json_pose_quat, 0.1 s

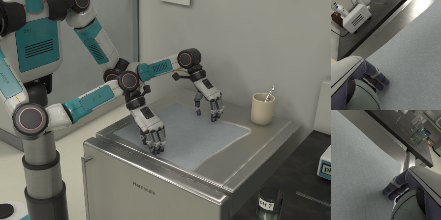R 482 95 16, -1 0 -100, 100 -9 -1, 52, tips 15 14 122, 21 81 123, 4 81 123, -12 82 120, -28 83 106. L 506 383 17, -1 0 -100, -100 8 1, 52, tips 15 -14 122, 21 -81 123, 4 -81 123, -12 -82 120, -28 -83 106. Camera 1245 -867 758, -53 72 -45, 80 60 1
{"right": {"position": [0.482, 0.095, 0.016], "rotation": [0.002, -0.737, -0.676, 0.004], "gripper": 0.052, "thumb": [0.015, 0.014, 0.122], "index": [0.021, 0.081, 0.123], "middle": [0.004, 0.081, 0.123], "ring": [-0.012, 0.082, 0.120], "little": [-0.028, 0.083, 0.106]}, "left": {"position": [0.506, 0.383, 0.017], "rotation": [0.004, 0.677, -0.736, -0.002], "gripper": 0.052, "thumb": [0.015, -0.014, 0.122], "index": [0.021, -0.081, 0.123], "middle": [0.004, -0.081, 0.123], "ring": [-0.012, -0.082, 0.120], "little": [-0.028, -0.083, 0.106]}}

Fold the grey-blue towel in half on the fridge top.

{"right": {"position": [0.481, 0.095, 0.010], "rotation": [0.002, -0.737, -0.676, 0.003], "thumb": [0.015, 0.015, 0.122], "little": [-0.027, 0.083, 0.106]}, "left": {"position": [0.506, 0.383, 0.012], "rotation": [0.003, 0.677, -0.736, -0.002], "gripper": 0.053, "index": [0.021, -0.082, 0.123]}}
